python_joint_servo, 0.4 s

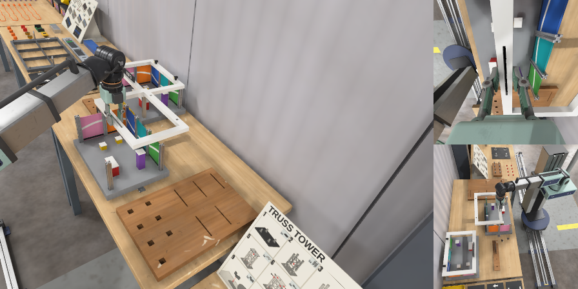R joints 77 103 124 124 0 -103 -67, 203 -673 181, 0 0 -100, -18 -98 0, 25. Torso joints 604. Base. Camera -575 -186 805, 44 -66 -61, -75 -64 15
arm.servo_j([1.347, 1.801, 0.124, 0.124, -0.001, -1.796, -1.166])
arm.gripper.move(0.025)
torso.move(0.604)
base.move(0.000, 0.000, 0.000)

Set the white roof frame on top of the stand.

arm.servo_j([1.285, 1.815, 0.087, 0.087, -0.001, -1.810, -1.087])
arm.gripper.move(0.016)
